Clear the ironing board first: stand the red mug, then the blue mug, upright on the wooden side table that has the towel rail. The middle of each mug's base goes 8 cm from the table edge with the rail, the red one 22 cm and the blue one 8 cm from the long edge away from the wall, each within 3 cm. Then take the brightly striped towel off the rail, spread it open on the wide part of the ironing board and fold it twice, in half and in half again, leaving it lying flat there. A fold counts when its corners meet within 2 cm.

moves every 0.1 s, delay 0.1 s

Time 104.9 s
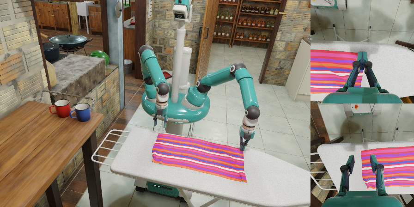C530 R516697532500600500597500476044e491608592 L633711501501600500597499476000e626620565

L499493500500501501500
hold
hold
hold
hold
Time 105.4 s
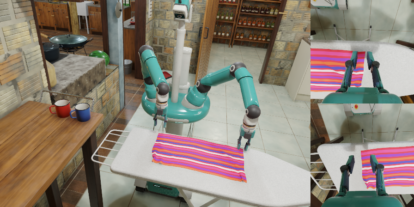C530 R516697532500600500597500476044e491608592 L633709501500600500597500475032e626619566

L500502501
L500505500
L500505500
L500503500
L500504500
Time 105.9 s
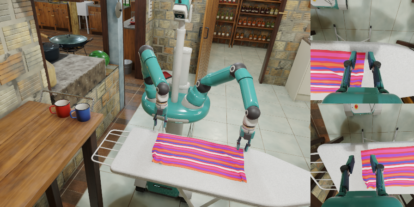C530 R516697533500600500597500476044e491608592 L633711501500600500597500475032e626620565

hold
hold
L500503500500500499468
hold
L500502500
hold
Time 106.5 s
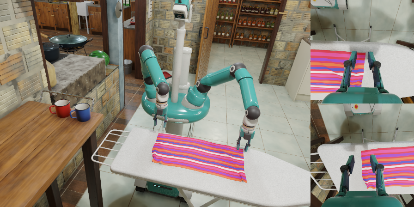C530 R516697533500600500597500476044e491608592 L632711501500600500597500475032e626620565

hold
hold
hold
hold
L501503500
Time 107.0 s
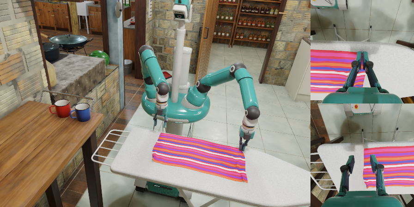C530 R516697533500600500597500476044e491608592 L632711501500600500597500475002e626620565

hold
hold
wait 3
R504511498500500500490 L494498502
R506522496 L487493504500499500500
R505526496 L485490504
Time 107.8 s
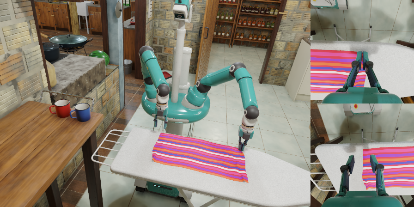C530 R517701532500600500597500476044e491609591 L630710502500600500597500475002e626619565

R503524498 L487489504
R502519500 L493493503
R501513501 L498498502
R500507501 L500499501
hold
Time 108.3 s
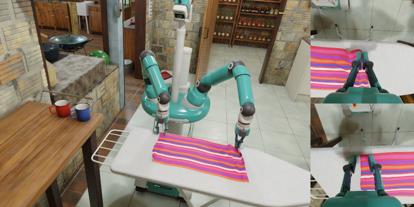C530 R519711531500600500597500476034e493614586 L626707503500600500597500476002e624616567

hold
hold
hold
R499504501501500501465
R499503501
hold
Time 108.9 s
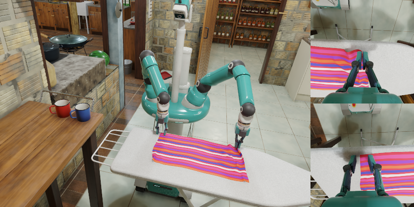C530 R519711531501600500597499476033e493614586 L626707503500600500597500476002e624616567

R498502501
hold
hold
hold
hold
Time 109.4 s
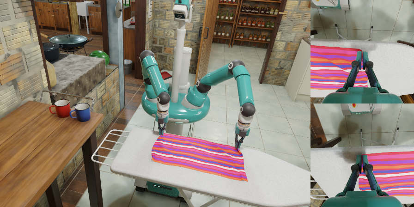C530 R519711531501600500597499476002e493614586 L626707503500600500597500476002e624616567

hold
hold
R499488500499500501500 L501487499498500500500
R499473498497500502500 L502474497497500501500
R501458496496500502500 L502462497496500501500
R503450496495500502500 L503456497495500501500
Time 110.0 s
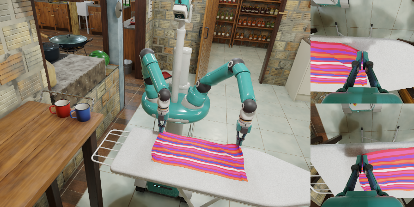C530 R519703530499600497597500476002e493611588 L626700502499600497597500476002e624614569

R503446497494500502500 L505452498494500502500
R503445499493500502500 L505451500493500503500
R504445503491500503500 L506450504491500502500
R505446506490500503500 L506449507490500502500
R505446509489500503500 L507448509489500503500
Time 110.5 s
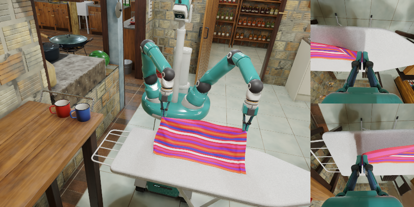C530 R521674529495598483597501476002e493602601 L629674502496598483597499476002e623605581

R506447511489500503500 L507448511488500504500
R506448512488500504500 L507448512488500504500
R505454510488500504500 L507454510488500503500
R501487498491500503500 L503487497491500502500
R497523483494500502500 L497523483494500502500
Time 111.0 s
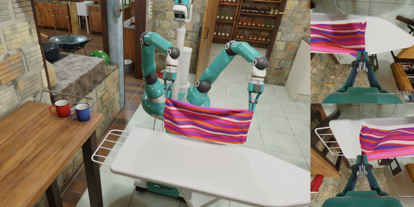C530 R523648535490592461597501476002e492594617 L633648507491592461597499476002e623597599

R493543470497500501500 L493542470497500501500
R491543467498500500500 L492543467498500500500
R490540468497500500500 L491540468497500500500
R491539468497500501500 L491539468497500501500
R491540466497500501500 L492539466497500501500
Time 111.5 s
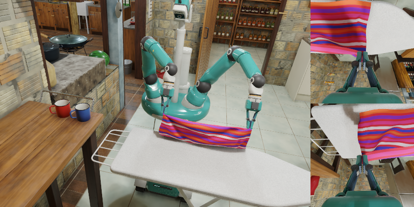C530 R519670519488589456597501476002e493598607 L629670491489589456597500476002e625602588

R490541465497500501500 L491540464497500501500
R489539465497500501500 L490538464496500500500
R489537464496500501500 L490536464496500500500
R489535462495500501500 L490534462495500501500
R489531460495500501500 L490531460495500501500
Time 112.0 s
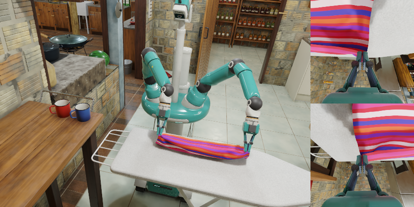C530 R514691499487587452597501475002e495611589 L624691471488587451597500476002e624615569

R489522460496500501500 L489522460496500501500
R490509466499500500500 L490508467499500500500
R496486490506500498500 L497485491506500498500
R504467517513500497500 L504467517513500496500
R510467536516500496500 L510467535516500496500
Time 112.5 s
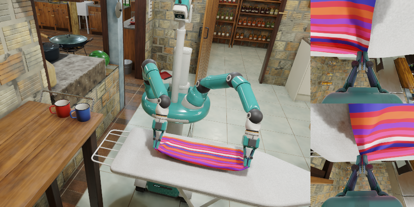C530 R510695485487588455597501475002e497624577 L621696457489588454597500476002e620630555

R512482543518500495500 L512481542518500496500
R512499541518500495500 L511498541518500495500
R511509538516500496500 L509509539516500495500
R509515534514500497500 L508515534514500496500
R507518528512500497500 L508518528512500497500
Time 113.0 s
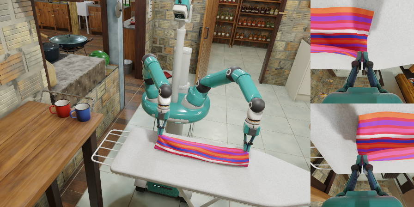C530 R516691506495598483597501476002e497618582 L626691479496598482597499476002e620623559

R505518520509500497500 L506518520509500498500
R503515515506500498500 L504515515506500499500
R502507509 L502507509503500499500
R501501504501500500500
hold
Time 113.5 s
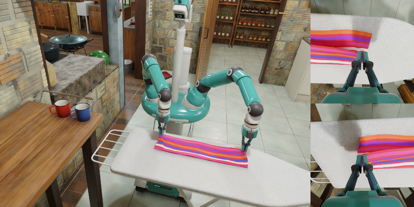C530 R518699515498600495597501476002e496618582 L628699487499600494597500476002e622623560

hold
L500499501
hold
hold
hold
hold
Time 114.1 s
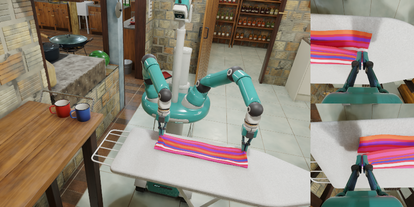C530 R518699514498600495597501476002e496618582 L628699487499600494597500476002e622623560

hold
R504506509502500500500 L507506509502500500500
R508513517503500499500 L513513516503500499500
R509516519503500499500 L514516518503500499500
R507516517503500499500 L511516516503500499500
R504515511 L507515511
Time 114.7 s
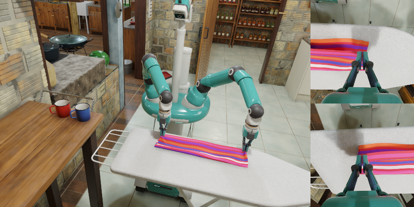C530 R521704520499600498597501476002e496618582 L632704492500600498597500476002e624623561

R502513506 L504513505
R500507503 L502507502
hold
hold
hold
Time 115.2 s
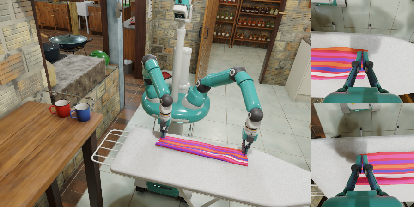C530 R522710523500600500597501476002e496618582 L634710495500600500597500476002e626624561

hold
R500499501500500501524 L500499501500500500524
hold
hold
hold
hold
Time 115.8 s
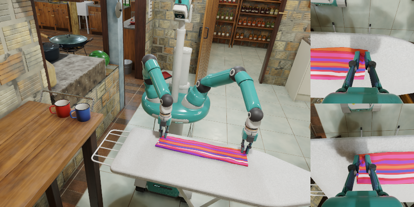C530 R522710523499600500597501476022e496618582 L634710495500600500597500476019e626624561

hold
hold
hold
R500485501 L500488500
R497472502500498500500 L500477498
R486467508500493500500 L499472492
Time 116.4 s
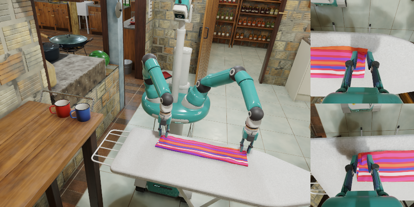C530 R521706523499600500597501476026e496618582 L634707495500600500597500476026e625623562

R474470515500488500500 L498473486
R466476518500484499500 L496478482
R464481519501482500500 L496483482
R463482520501482500500 L498487485
R463482520501482500500 L499490488
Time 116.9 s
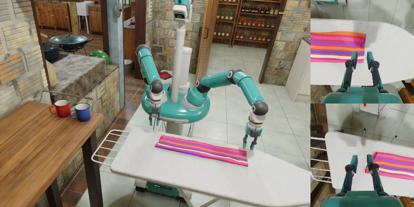C530 R505693531499600500600501503026e486608593 L633695486500600500597500476026e622626558

R463482520501482501500 L499494494
R464482519500483501500
R467483518500484500500
R469485517501485500500 L501498501
R473487515501487501500
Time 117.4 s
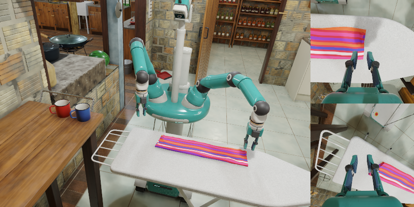C530 R486684541500600500594500535026e475601607 L632694484500600500597500476026e621629555

R478489512500489501500
R483491510500491500500
R486492508501493500500
R492495505
R498498502500499501500
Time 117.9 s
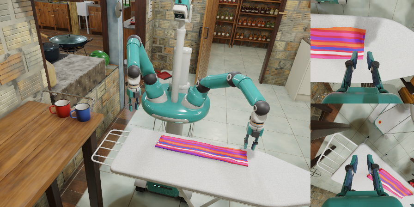C530 R475679546500600500586500551026e471599615 L632693484500600500597500476026e621629555

hold
hold
L499509501500500500530
L498519501
R500499500 L498525502
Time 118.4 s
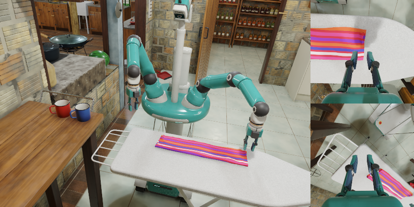C530 R475679547499600500586501551026e471599615 L632697484500600500597500476026e621629555

L499525502
L499522502
L500519501
L500515500
L500510501
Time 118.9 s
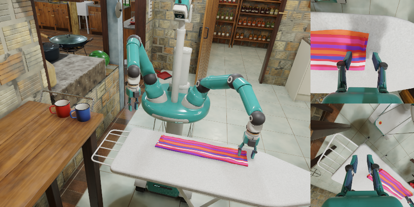C530 R475679547499600500586501551026e471599615 L632709485500600500597500476056e622632554

L500504501
hold
hold
hold
L500500501500500500460
L500500501500500500460
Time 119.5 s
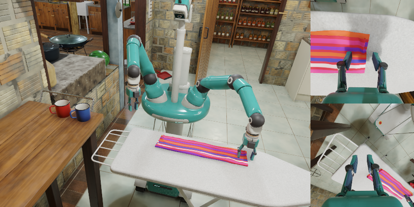C530 R475679547499600500586501551026e471599615 L631711485500600500597500476056e622633554

L500500500500500500460
L501500500500500499460
L502501500500500499460
L502502500500500499490
L502503500500500499491
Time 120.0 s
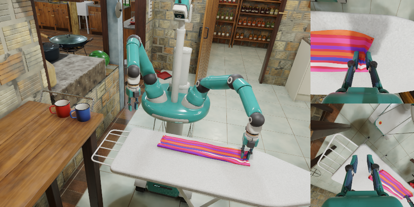C530 R475679547499600500586501551026e471599615 L631711485500600500597500476011e622633554

L501503500500500500495
L501503500500500500500
hold
L500503500
hold
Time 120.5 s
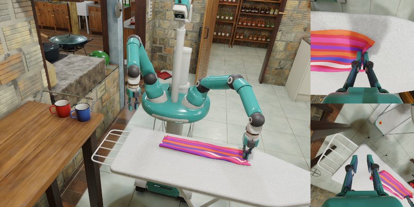C530 R475679547499600500586501551026e471599615 L631711485500600500597500476003e622633554

hold
hold
hold
L496495501500500499500
L490486503
L487477504500500498500
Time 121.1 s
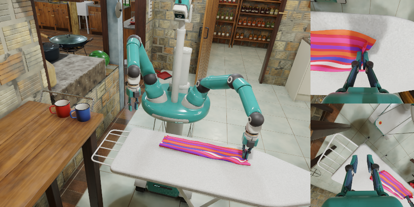C530 R475679546499600500586501551026e471599615 L630710485501600500597499476002e622632554

L487474505
L488476504500500498500
L490481503
L494489502
L498496501
